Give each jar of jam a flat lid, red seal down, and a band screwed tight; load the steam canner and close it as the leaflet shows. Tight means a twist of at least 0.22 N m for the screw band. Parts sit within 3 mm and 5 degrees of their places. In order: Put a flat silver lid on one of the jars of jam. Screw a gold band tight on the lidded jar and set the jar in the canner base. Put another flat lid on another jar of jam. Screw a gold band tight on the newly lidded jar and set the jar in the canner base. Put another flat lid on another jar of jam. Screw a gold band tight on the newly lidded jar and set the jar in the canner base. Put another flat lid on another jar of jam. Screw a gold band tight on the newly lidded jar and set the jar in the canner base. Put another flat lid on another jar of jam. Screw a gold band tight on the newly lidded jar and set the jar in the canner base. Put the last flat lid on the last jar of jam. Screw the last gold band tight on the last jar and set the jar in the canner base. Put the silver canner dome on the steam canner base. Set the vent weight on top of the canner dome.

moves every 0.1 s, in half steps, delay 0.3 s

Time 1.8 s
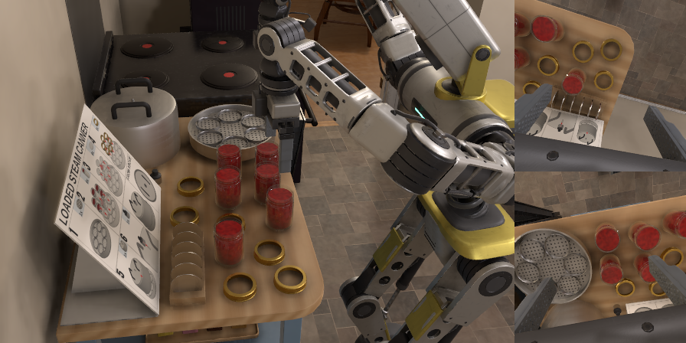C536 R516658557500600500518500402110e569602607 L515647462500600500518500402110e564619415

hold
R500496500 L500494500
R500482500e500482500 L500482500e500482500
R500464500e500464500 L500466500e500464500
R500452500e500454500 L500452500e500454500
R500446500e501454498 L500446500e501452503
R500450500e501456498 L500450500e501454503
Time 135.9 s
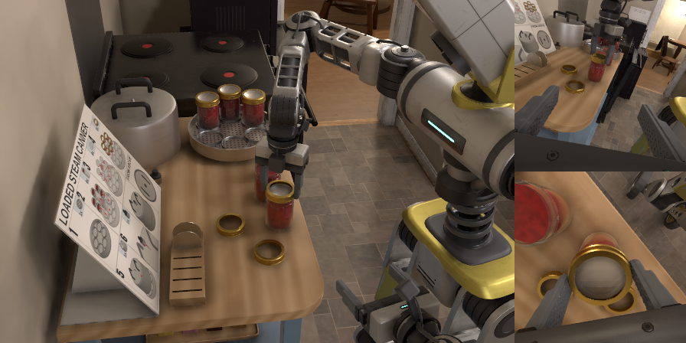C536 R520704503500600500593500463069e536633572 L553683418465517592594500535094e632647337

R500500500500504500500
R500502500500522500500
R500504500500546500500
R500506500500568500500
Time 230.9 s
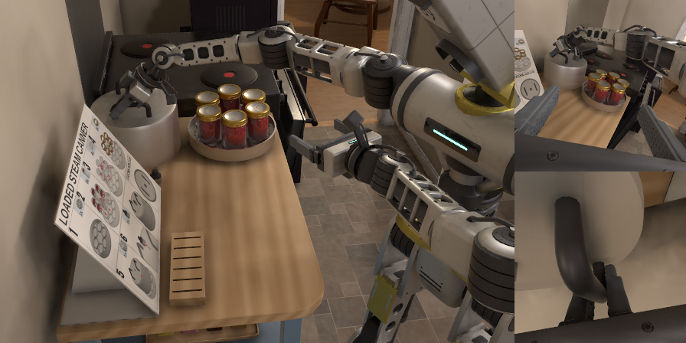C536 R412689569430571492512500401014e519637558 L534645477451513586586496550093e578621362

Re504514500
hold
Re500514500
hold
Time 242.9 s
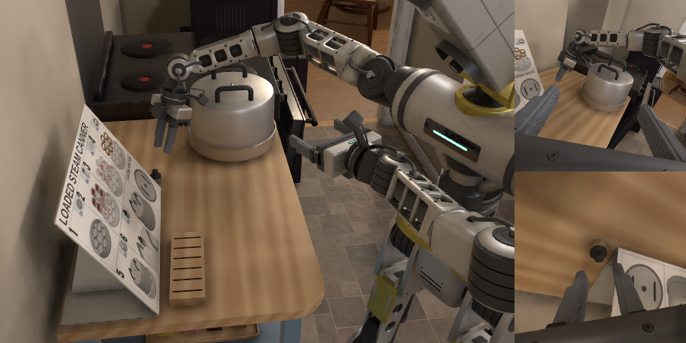C536 R445705549475594476568500427030e528633565 L534645477451513586586496550093e578621362

hold
hold
hold
hold
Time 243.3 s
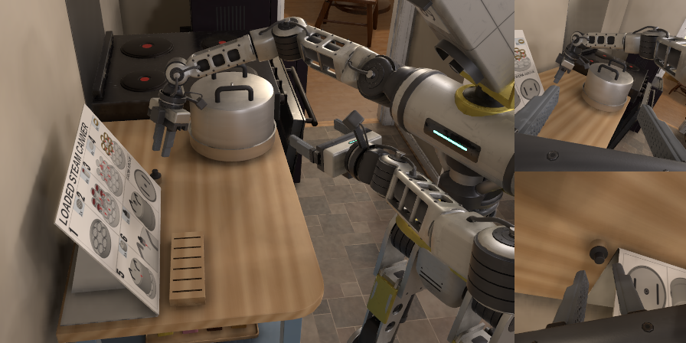C536 R445706548475594476568500427030e528634565 L534645477451513586586496550093e578621362

hold
R498500499
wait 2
R498502499
R495516497
R491530492
R487540490
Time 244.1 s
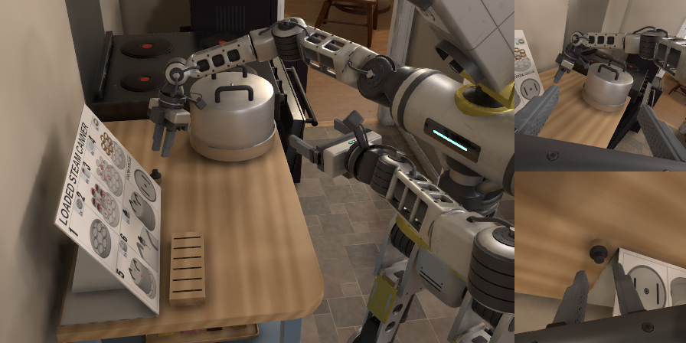C536 R444706548475594476568500427030e527635565 L534645477451513586586496550093e578621362

R486542489
R486540492
R488534493
R493524493
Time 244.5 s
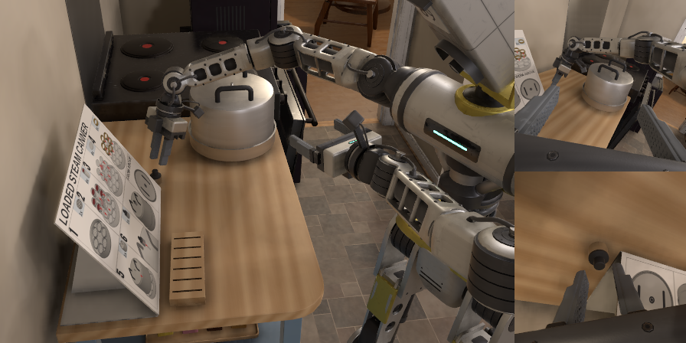C536 R442714546475594476568500427030e525641562 L534645477451513586586496550093e578621362

R496516495
R498508499
hold
hold
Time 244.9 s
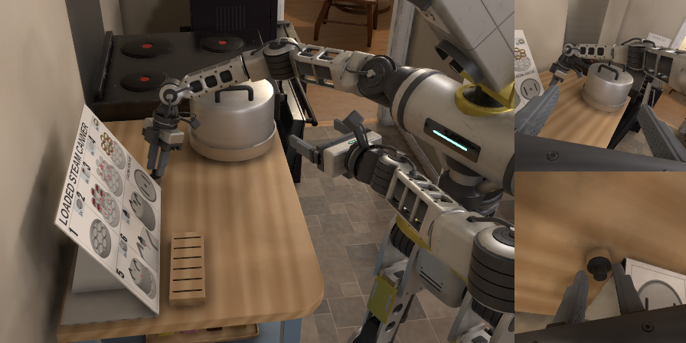C536 R440719545475594476568500427030e523645559 L534645477451513586586496550093e578621362

R500500500500500500479
hold
hold
hold
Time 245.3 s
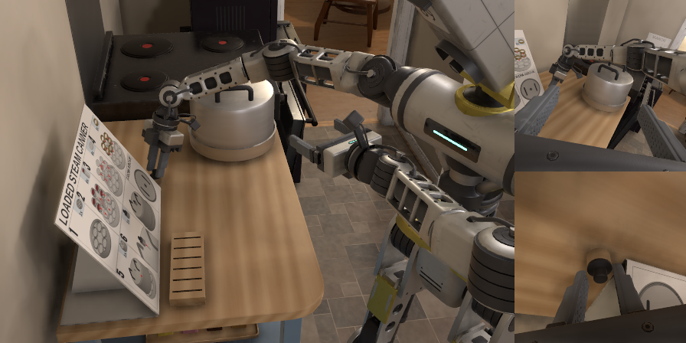C536 R440720545475594476568500427015e522646559 L534645477451513586586496550093e578621362

R500500500500500500494
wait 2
R500480500
R500456500
R498420499
R497394501
R501376503
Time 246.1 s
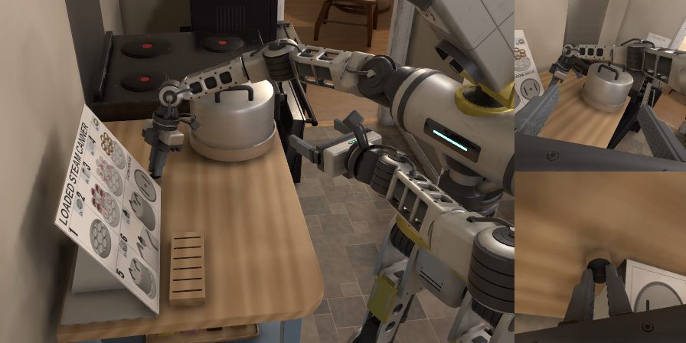C536 R440717545475594476568500427014e523644560 L534645477451513586586496550093e578621362

R503372502
R503370499
R505372503
R522384521
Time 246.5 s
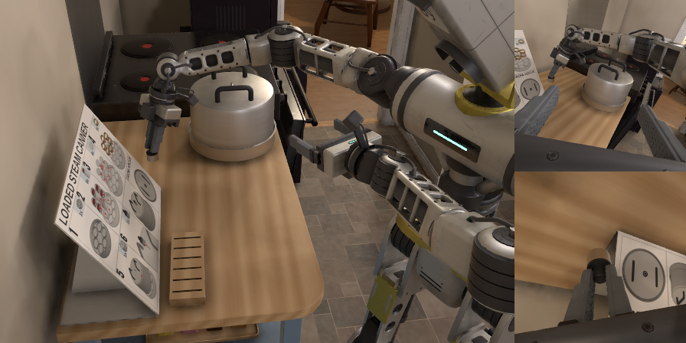C536 R440694545475594477568500427014e526635564 L534645477451513586586496550093e578621362

R541402544
R563434566
R578466583e583432544
R587488591e595440540
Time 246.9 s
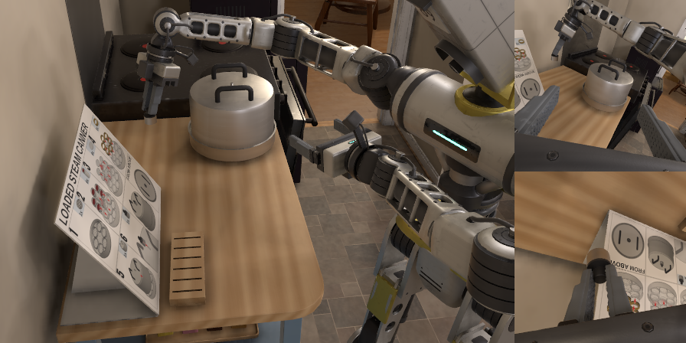C536 R443669548475594477568500427014e529630566 L534645477451513586586496550093e578621362

R590498595e589456531
R590500598e584468523
R590500595e578480518
R588504594e572492513
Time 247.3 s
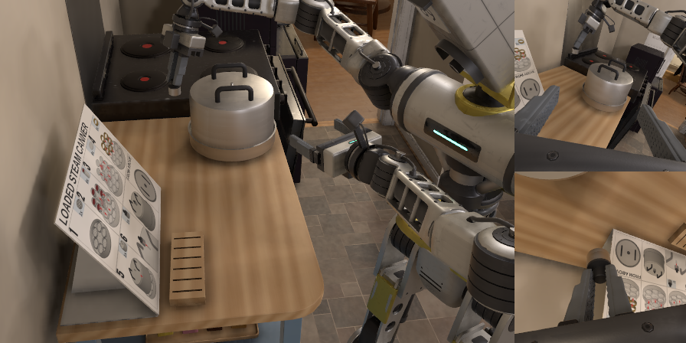C536 R460662565474594476568500427014e548617574 L534645477451513586586496550093e578621362

R583508591
R570518578
R553528558
R530532535
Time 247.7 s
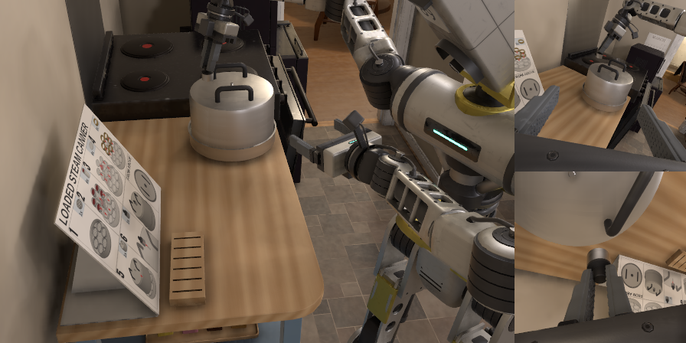C536 R479662586474594476568500427014e563615577 L534645477451513586586496550093e578621362

R516530517
R506524506
R502514501
R498506499
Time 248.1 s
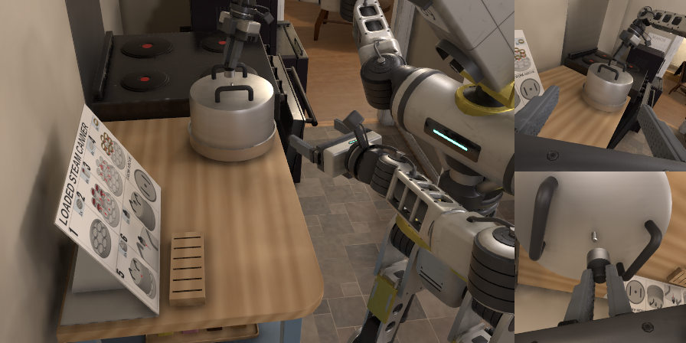C536 R489668596475594476569500427014e568617578 L534645477451513586586496550093e578621362

hold
R500500500
hold
hold
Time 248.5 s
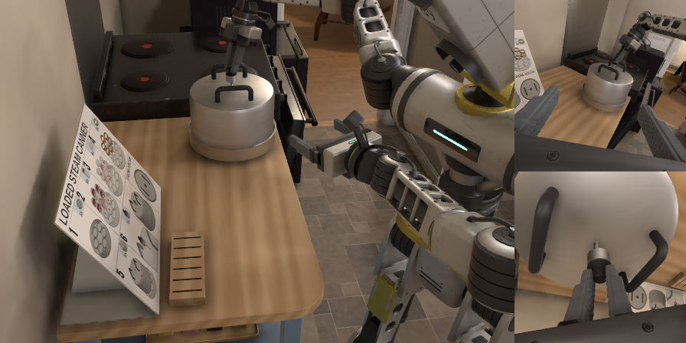C536 R489671597475594476569500427014e568617578 L534645477451513586586496550093e578621362

R502504501
R502508504
hold
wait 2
R500500500
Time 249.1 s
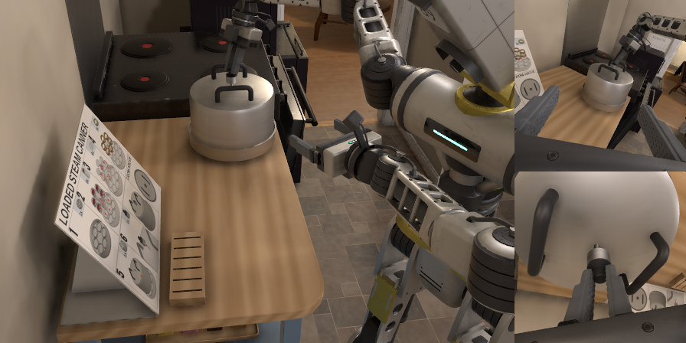C536 R490672597475594476568500427014e568617578 L534645477451513586586496550093e578621362

hold
R498502499
R498504499
R500508500
R500510500
R500510500
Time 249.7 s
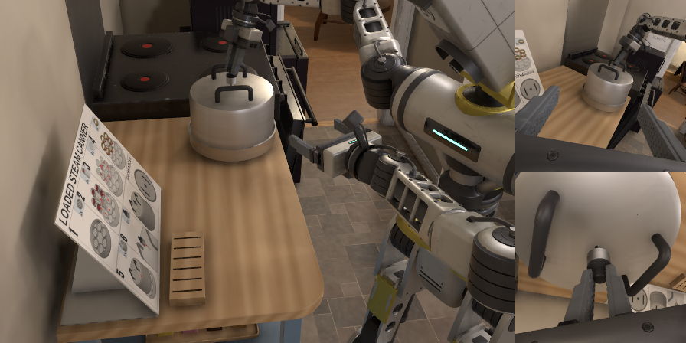C536 R489673597475594476568500427014e568618578 L534645477451513586586496550093e578621362

R500508500
R500508500
R500510500
R500512500
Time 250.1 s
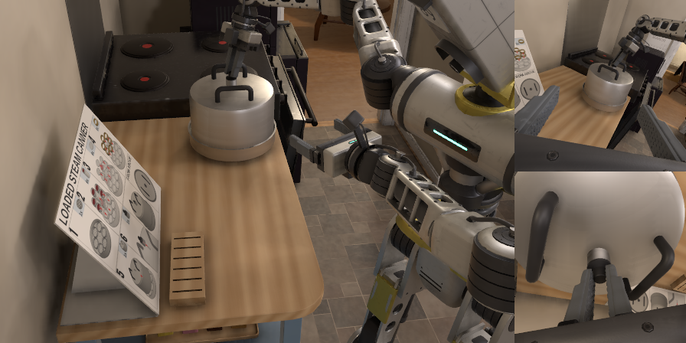C536 R489675597475594476568500427014e568618578 L534645477451513586586496550093e578621362

R500510500
R501506498
hold
hold
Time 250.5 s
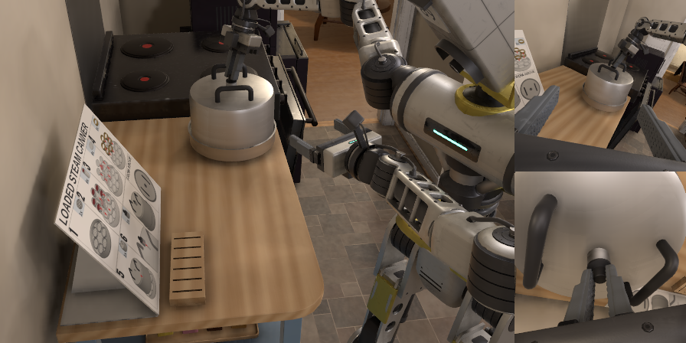C536 R489677597475594476569500427014e568619578 L534645477451513586586496550093e578621362

hold
R502500501500500500521
hold
hold
hold
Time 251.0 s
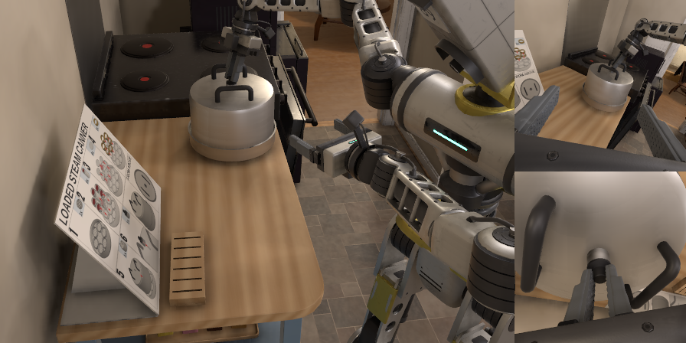C536 R489678597475594476568500427014e568619578 L534645477451513586586496550093e578621362

R500490500
R502472504e503498499
R514444508500500500540e514486497
R529414513500500500540e522474495
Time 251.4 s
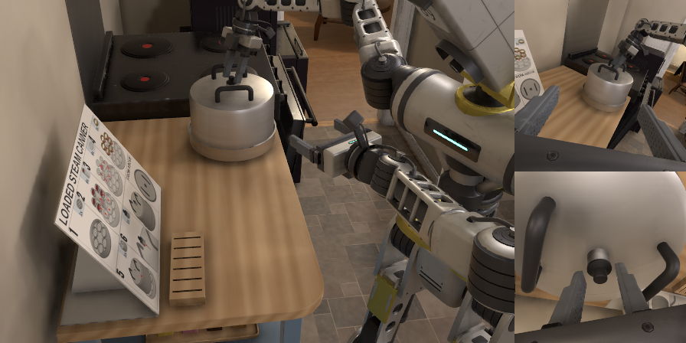C536 R490678597475594476569500427035e568619578 L534645477451513586586496550093e578621362

R553400516500500500540e536468494
R576404518500500500534
R583418518
R574432517
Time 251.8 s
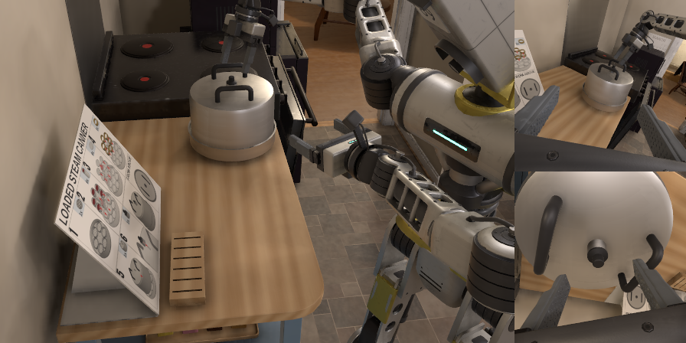C536 R494663599475594477568500427090e573614577 L534645477451513586586496550093e578621362

R556450511
R538464507
R525478506
R516486505
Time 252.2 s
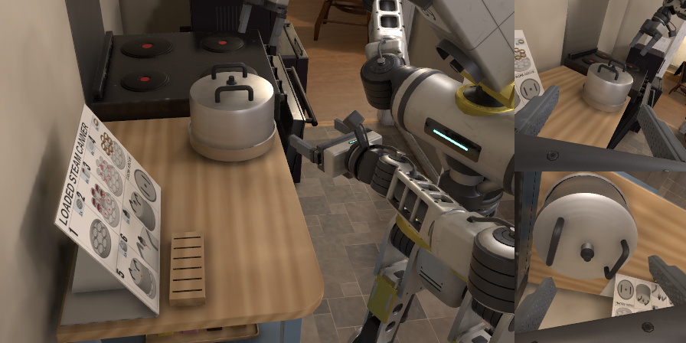C536 R510647603474594477568501427109e583608575 L534645477451513586586496550093e578621362

R508492502
hold
hold
hold
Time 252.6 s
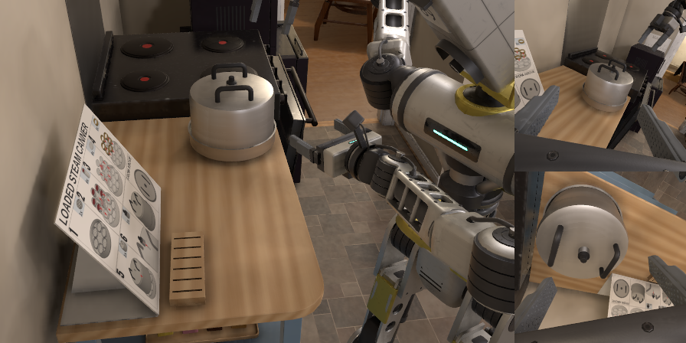C536 R515642604475594477568500427109e585607574 L534645477451513586586496550093e578621362

hold
hold
hold
hold
